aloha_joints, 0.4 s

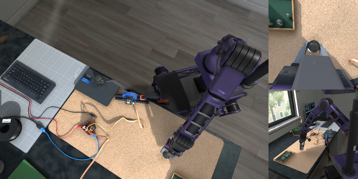R joints -40 39 3 102 -4 23 4, 437 379 50, 19 17 -97, 67 -75 0, 41. Torso joints 55. Camera 603 351 1020, -10 -34 -93, -96 27 0
[-0.705, 0.689, 0.044, 1.788, -0.078, 0.406, 0.073, 0.51, 0.055]

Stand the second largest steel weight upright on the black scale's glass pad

[-0.542, 0.567, 0.098, 1.792, -0.054, 0.524, -0.060, 0.02, 0.055]
